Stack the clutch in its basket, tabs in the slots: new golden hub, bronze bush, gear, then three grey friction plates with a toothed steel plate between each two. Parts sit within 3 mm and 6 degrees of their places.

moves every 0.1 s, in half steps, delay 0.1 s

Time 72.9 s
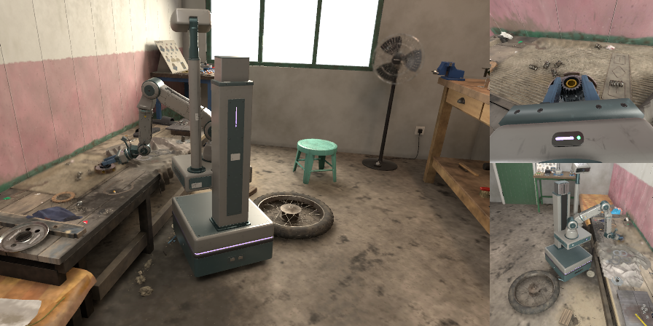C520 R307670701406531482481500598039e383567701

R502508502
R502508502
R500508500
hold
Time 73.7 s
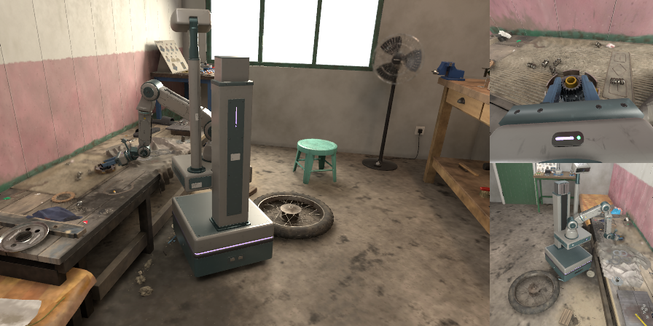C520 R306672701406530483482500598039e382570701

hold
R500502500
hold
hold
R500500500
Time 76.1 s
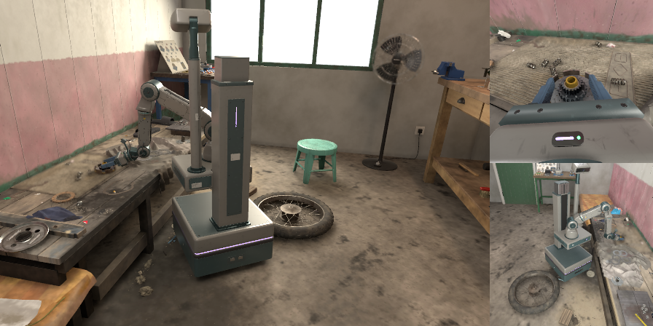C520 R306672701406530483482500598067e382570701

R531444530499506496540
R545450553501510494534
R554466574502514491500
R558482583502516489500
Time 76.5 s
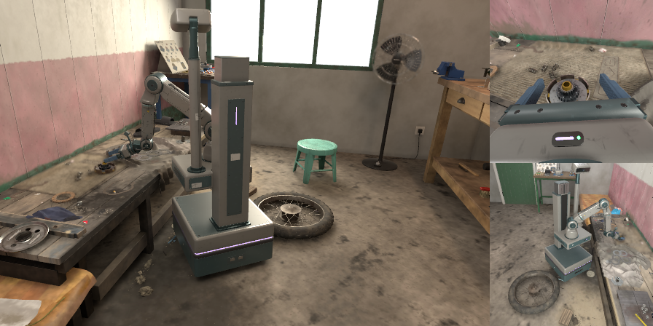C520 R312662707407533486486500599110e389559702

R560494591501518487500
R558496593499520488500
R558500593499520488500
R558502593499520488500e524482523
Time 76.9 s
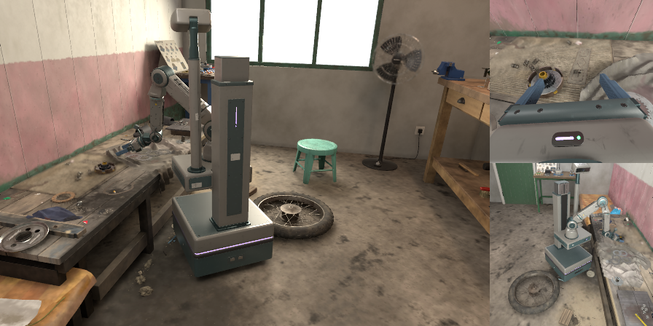C520 R324660726409541499499500600110e396552708

R558504593499522488500
R558508591499522488500
R560512591499522488500
R561516589499522488500
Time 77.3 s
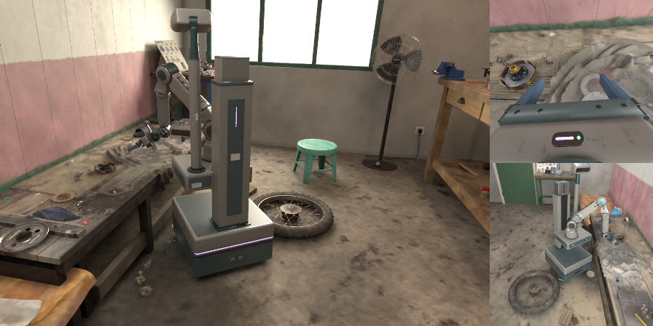C520 R337661746414549512514500599110e401549714

R567518585497522488500
R570522581497522488500
R572524574498520490500
R568526565498518490500
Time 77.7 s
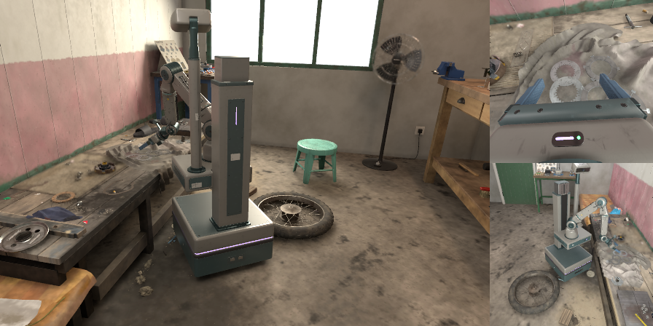C520 R350665764421556525530500595110e404549721

R557522551496516493500
R541516534497512495500
R522508517
hold
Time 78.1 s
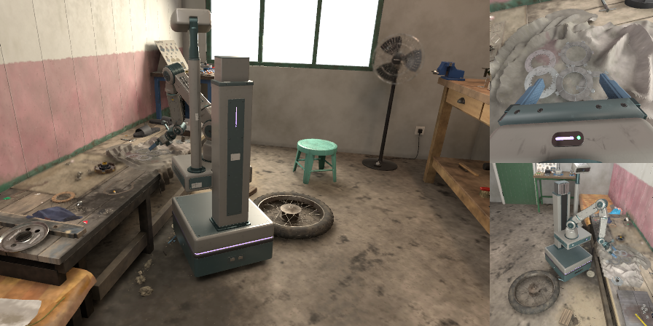C520 R363669775427561532540500591110e406551728

R500500500
hold
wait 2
R487512505e483514496
R474524510e471528500
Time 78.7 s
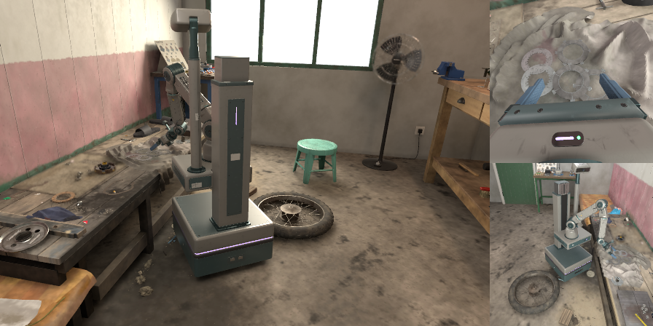C520 R363670776428561532541500591110e406551728

R469536509502502502500e467538508
R475538508e470540511
R484536504e476536512
R493526504e484526510
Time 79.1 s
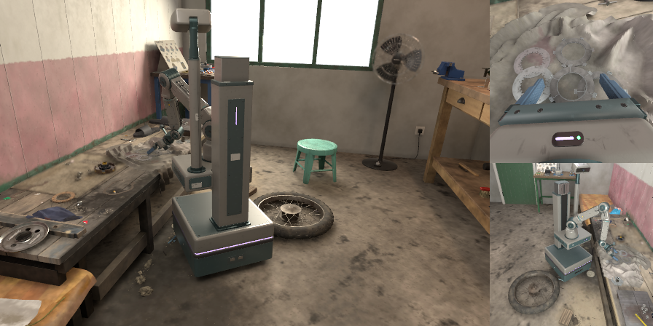C520 R357678778428561533542500591110e400558729

R498514502e491514506
Re496504501
hold
R500500500500500500476
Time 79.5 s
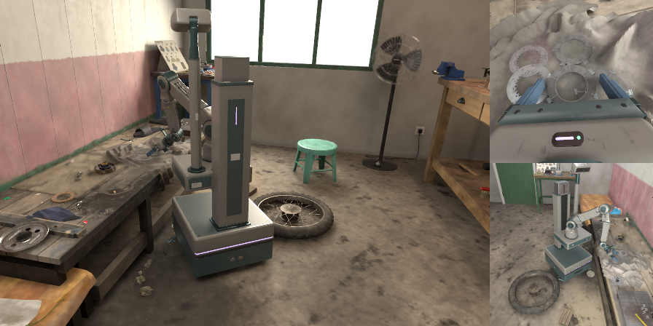C520 R357680778428560534542500591110e397562730

hold
hold
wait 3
R497476497500498500500
R491450490500496500500
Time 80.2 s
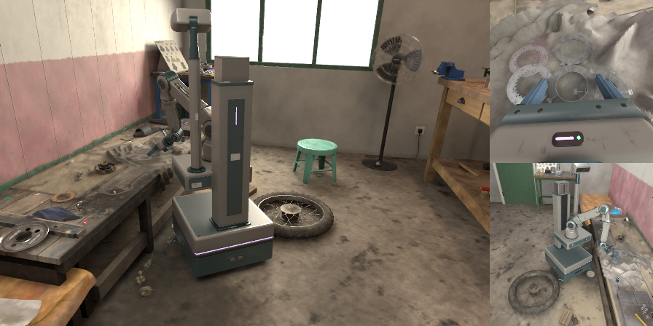C520 R357680778428560534542500591096e397562730

R477436470500486500500
R458438450500476500500
R446448432500468500500
R441462421498464500500
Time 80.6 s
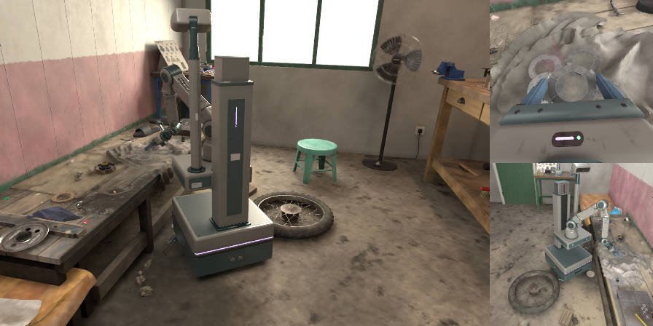C520 R352669772425561526533500594096e404552725

R444476414498464500500
R445480412500462500500
R447486412500462500500e495496479
R449488411498462500500e491500479
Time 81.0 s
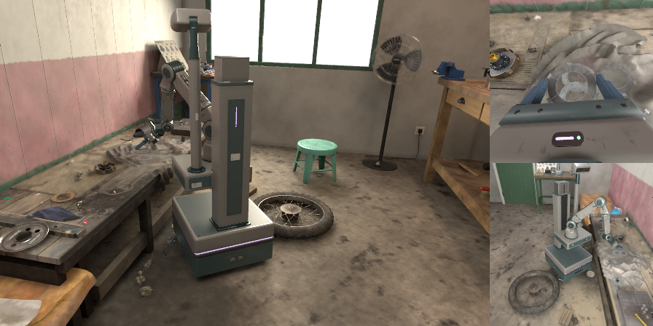C520 R340662754421561506507500600096e406547720

R449492411498464502500
R447494412500464502500
R445498412500462500500
R445500410500462500500
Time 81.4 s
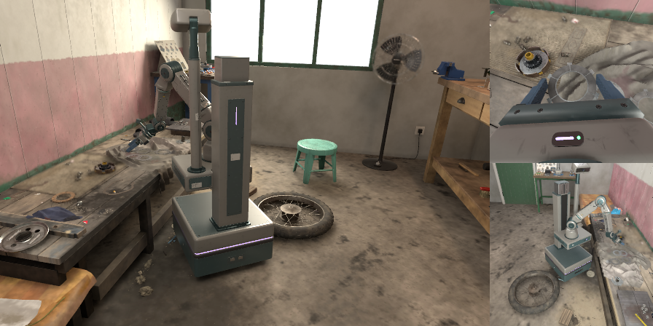C520 R329660735422560484480500598096e404547716

R445502410500464500500
R445504410500464500500
R448510413498464500500
R451514419498468500500e463534482
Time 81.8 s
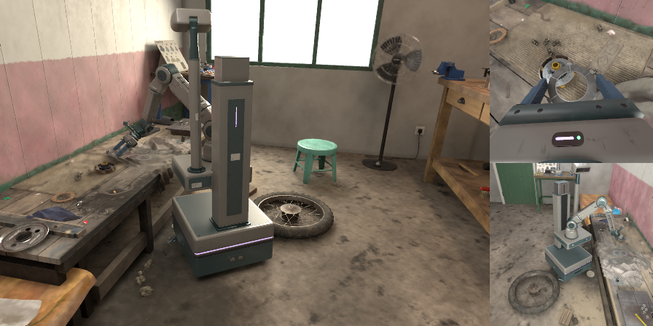C520 R317661716429561464454499589096e399551714

R464522441500476500500
R479526462500486500500
R491518486498494500500
hold
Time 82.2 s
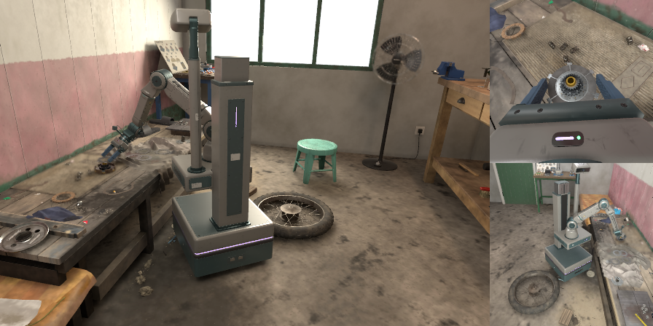C520 R309665703437561451438500579096e392558711

hold
hold
hold
hold
R492508492502500500500
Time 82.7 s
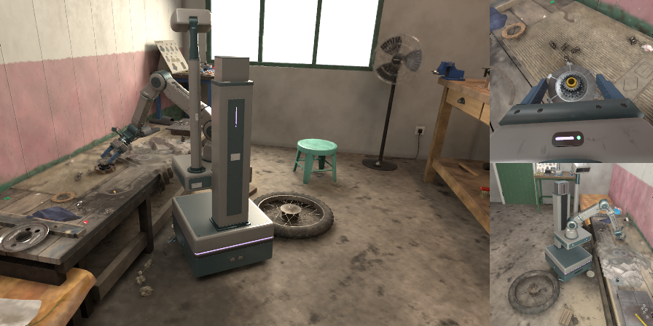C520 R309666702438560450438500578096e391559711

R482520486
R485530489502500500500
R495530497
R502520500
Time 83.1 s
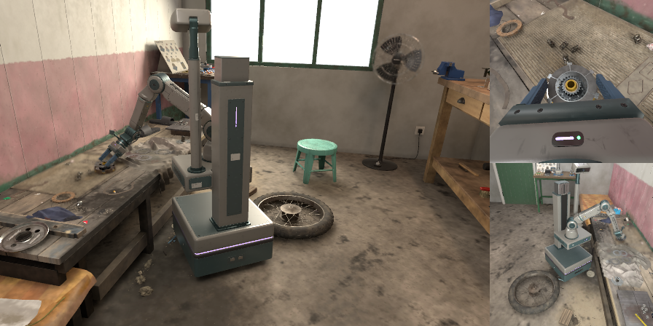C520 R306671700438561451438499578096e389562711

hold
hold
R500500500
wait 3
R500500500
R500502500
hold
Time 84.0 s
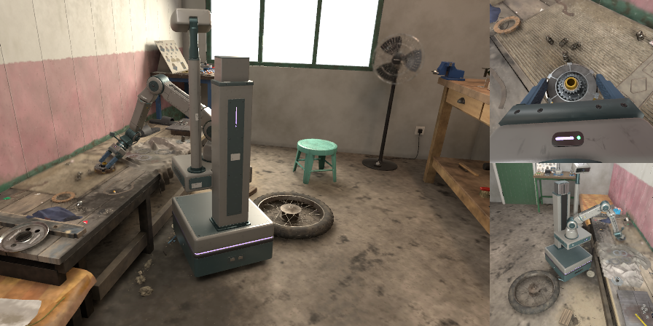C520 R306673700438561451438499578096e388564711

hold
hold
R500500500500500500514
hold
hold
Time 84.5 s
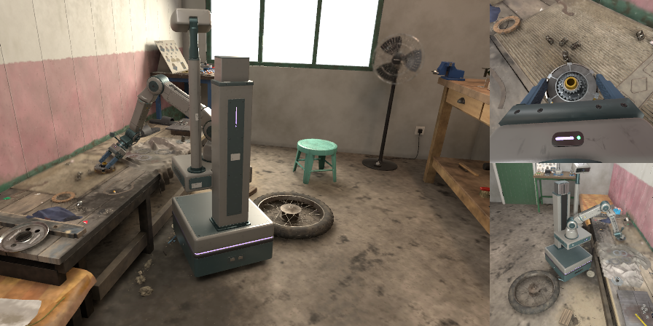C520 R306673700438561451438499578105e388564711

hold
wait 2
R505476505
R511452512500502500500
R528442533500510500500
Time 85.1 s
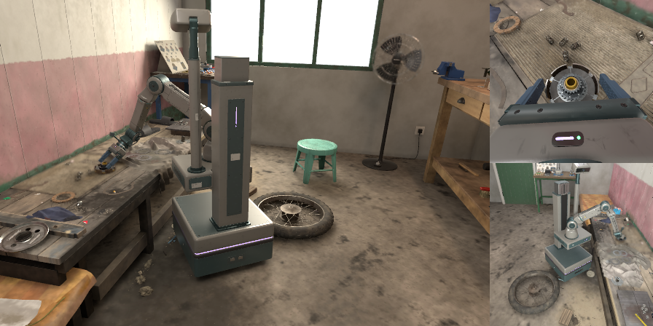C520 R307671700438561451438499578110e388563711

R545452555500518500500e544448504
R559468577500526500500e541456511
R562486584500532500500e537466516
R564500590500536500500e531476520
